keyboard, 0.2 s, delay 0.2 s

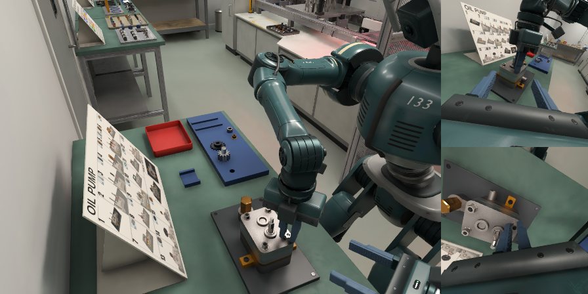R 136 525 425, 0 100 -1, 86 -1 -51, 12. L 222 494 333, -75 13 65, 66 1 75, 75. Base. Camera 631, -1 57 82, 100 2 0

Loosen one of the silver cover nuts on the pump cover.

R> q26 x6
